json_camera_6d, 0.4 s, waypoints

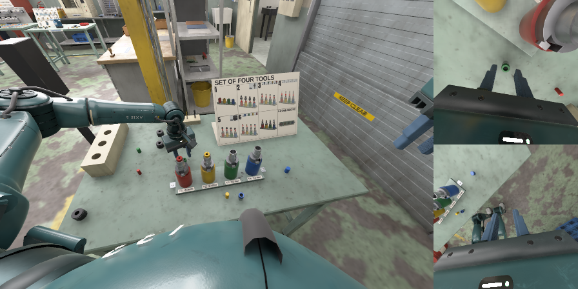R 391 0 300, 0 70 72, 95 23 -23, 31. L -138 48 629, 0 70 72, -86 37 -36, 38. Base. Head 12 46. Camera 1319, 0 -70 -72
{"right": {"position": [0.391, 0.000, 0.300], "rotation": [0.322, -0.678, 0.661, 0.947, 0.227, -0.228], "gripper": 0.031}, "left": {"position": [-0.138, 0.048, 0.629], "rotation": [0.514, 0.614, -0.598, -0.858, 0.369, -0.358], "gripper": 0.038}, "base": [0.000, 0.000, 0.000], "head": [0.208, 0.801]}

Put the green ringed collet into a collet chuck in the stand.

{"right": {"position": [0.391, 0.000, 0.300], "rotation": [0.322, -0.678, 0.661, 0.947, 0.227, -0.228], "gripper": 0.031}, "left": {"position": [-0.137, 0.060, 0.642], "rotation": [0.515, 0.615, -0.598, -0.857, 0.370, -0.357], "gripper": 0.038}, "base": [0.000, 0.000, 0.000], "head": [0.206, 0.800]}
